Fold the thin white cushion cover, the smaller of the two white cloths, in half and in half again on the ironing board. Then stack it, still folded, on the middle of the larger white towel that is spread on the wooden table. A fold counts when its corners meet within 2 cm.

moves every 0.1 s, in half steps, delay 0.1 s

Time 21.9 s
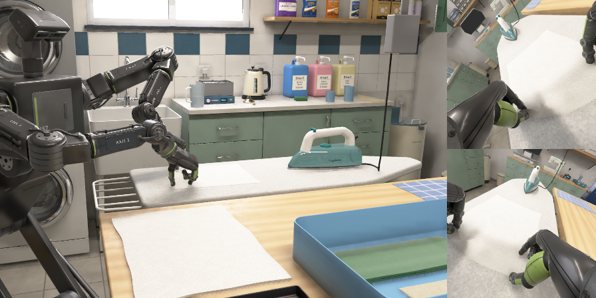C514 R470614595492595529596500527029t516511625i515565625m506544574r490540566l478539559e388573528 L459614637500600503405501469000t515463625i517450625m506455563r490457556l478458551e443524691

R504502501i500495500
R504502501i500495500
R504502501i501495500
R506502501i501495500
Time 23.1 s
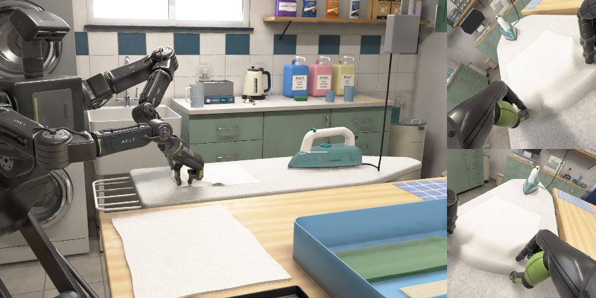C514 R474614596492595529596500527015t515515624i518547624m506544574r490540566l478539559e391573532 L459614637500600503405501469000t515463625i517450625m506455563r490457556l478458551e443524691

Rt500507500i500502501m500500501r499500500l500499500
Rt500502501i499507503m500500502r500500501
Rt500501501m500500502r500500502l500500502
Rt500504501
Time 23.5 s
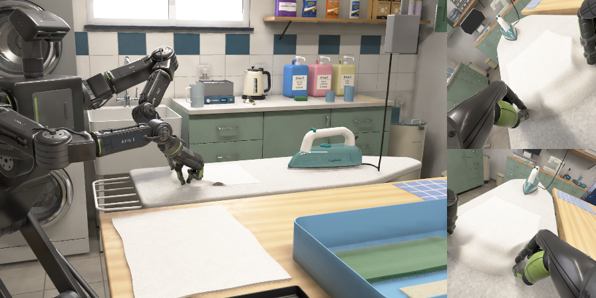C514 R474614596492595529596500527004t515526624i518545624m506544574r490540565l478539559e391573532 L459614637500600503405501469000t515463625i517450625m506455563r490457556l478458551e443524691

Rt500507500
Rt500506500
Rt500506500
Rt500505500
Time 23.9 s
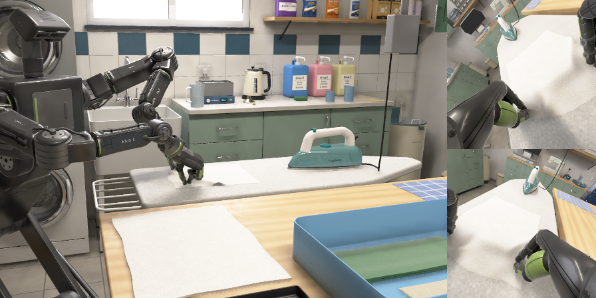C514 R474614596492595529596500527000t515533624i518547624m506544575r490540566l479539560e391573532 L459614637500600503405501469000t515463625i517450625m506455563r490457556l478458551e443524691

Rt500505500
Rt500506500
Rt500506500i499503501
R498500500t500507500
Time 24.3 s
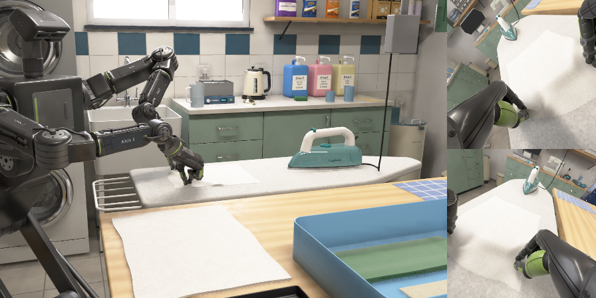C514 R474614596492595529596500527000t515536625i517548625m506544575r490540566l479539560e391573532 L459614637500600503405501469000t515463625i517450625m506455563r490457556l478458551e443524691

R494500497t500505499i500499500
R491500492t501506498i502491497m500500497r500500498l500500498
R492500490t501512495i503484494r500500497
R490500490t502519491i504477489m500500497l501500497
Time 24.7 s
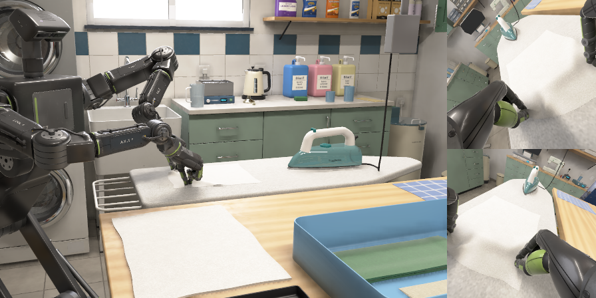C514 R473614595492595529596500527000t515539625i517550625m506544573r490540565l479539559e390573531 L459614637500600503405501469000t515463625i517450625m506455563r490457556l478458551e443524691

R490500490t502521491i503478489m500500497r500500497
R490500490m500500497
R493492495t502514495i502487494m500500498
R496482497t501494500i498509501m500500502r500500501l500500501
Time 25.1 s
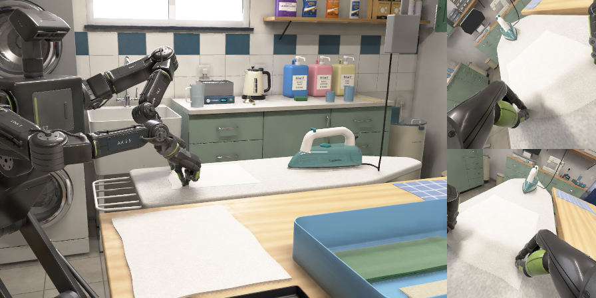C514 R471614593492595529596500527000t514540624i518548625m506544569r490540562l479539556e389574529 L459614637500600503405501469000t515463625i517450625m506455563r490457556l478458551e443524691

R496480499t501476501i497527502m500500505r500500502l500500502
R492488500t502476501i498532502
R492496500498500500500t500476500i499523500r500500502l500500502
R492496498t500488499i500514499r500500502l500500502
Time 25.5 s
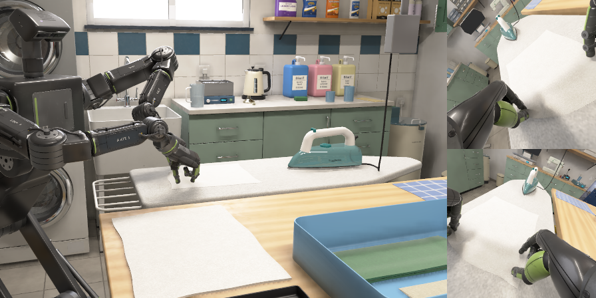C514 R471612593492596529596500527025t515519625i515574627m506544574r490540564l479539558e388572528 L459614637500600503405501469000t515463625i517450625m506455563r490457556l478458551e443524691

R492496500498498500500
R492498500
R490498500
R490498498
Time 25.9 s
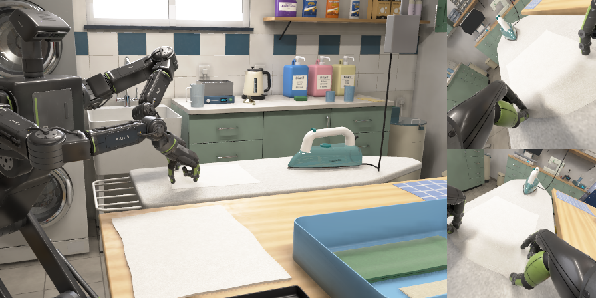C514 R470612593492596527596500528038t515511624i515583626m506544574r490540566l479539560e388572528 L459614637500600503405501469000t515463625i517450625m506455563r490457556l478458551e443524691

R492498500
R492498500498498500500
R492496500
R492496498
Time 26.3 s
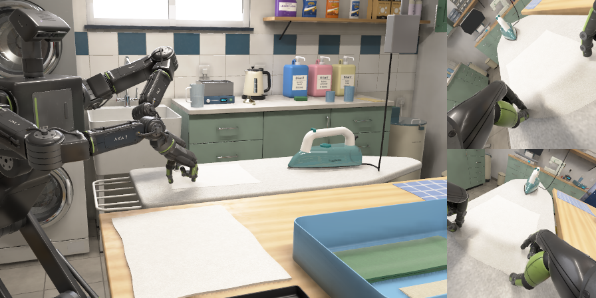C514 R468612593492596526596500529038t515510624i515583626m506544574r490540566l479539560e388572527 L459614637500600503405501469000t515463625i517450625m506455563r490457556l478458551e443524691

R492496498
R490498500498500500500e499494496
Re499492496
hold
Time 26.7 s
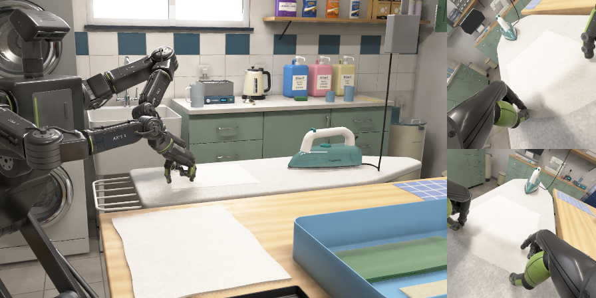C514 R467612593492596525596500529038t515510624i515583626m506544574r490540566l479539560e387572526 L459614637500600503405501469000t515463625i517450625m506455563r490457556l478458551e443524691

hold
R499506504
R500512508
R498514508
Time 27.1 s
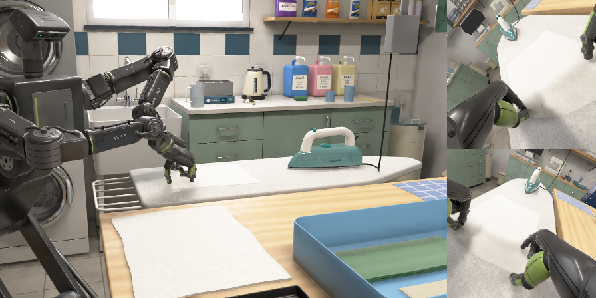C514 R467613594492596525596500529038t515510624i515583626m506544574r490540566l479539560e387571526 L459614637500600503405501469000t515463625i517450625m506455563r490457556l478458551e443524691

R498510502
hold
Rt500507500i500495500
R500500500i500489500
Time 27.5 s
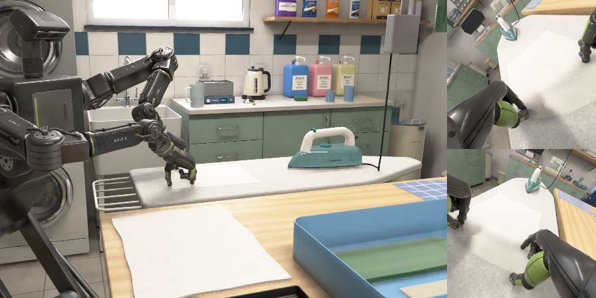C514 R467615594493596525596500529038t515511624i515583626m506544574r490540566l479539560e387573527 L459614637500600503405501469000t515463625i517450625m506455563r490457556l478458551e443524691

R502500500
R504500503t500504500i500495500
R504502503t500503500i500495499
R504502503t500503500
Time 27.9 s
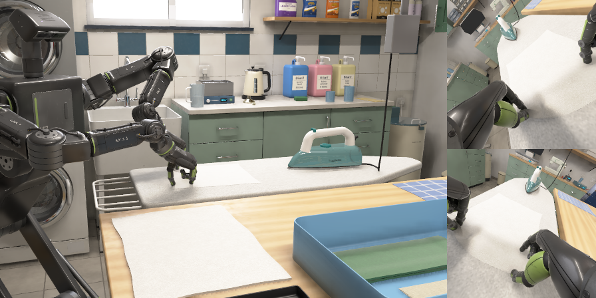C514 R468614595493596525596500529027t515517624i515575626m506544574r490540566l479539560e388572528 L459614637500600503405501469000t515463625i517450625m506455563r490457556l478458551e443524691

R504500501500498502500t500504500
R504500501t500503500i500497500
R504500501500500500500t501511498i501490498m500500498r500501498l500500498
Rt501518496i502483496m500500497r500500497
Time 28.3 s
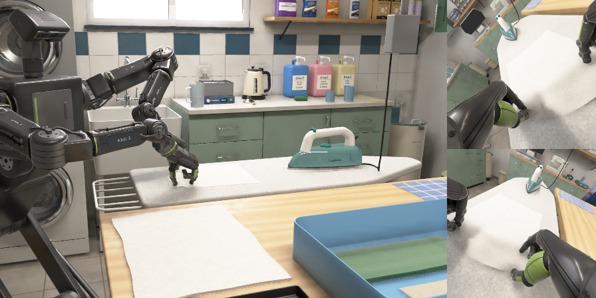C514 R469615595491596525596501529024t515519625i516571625m506544574r490540566l479539560e389572529 L459614637500600503405501469000t515463625i517450625m506455563r490457556l478458551e443524691

R500500502t501518496m500500497l501500497
Rt499495501i499508502m500500502r500500502l500500501
Rt498487503i498516504m500500502r500500502
Rt498485503
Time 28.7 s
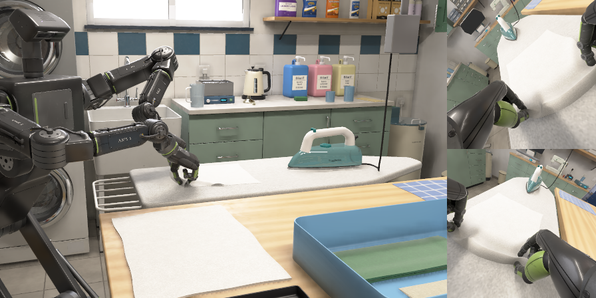C514 R470615595491596525596501529009t516530623i516563624m506544572r491540564l479539558e389572530 L459614637500600503405501469000t515463625i517450625m506455563r490457556l478458551e443524691

Rt499493501m500500501r500500501l500500501
Rt500497500i499506500
R498498500t500499500i499506500 L498498500
hold
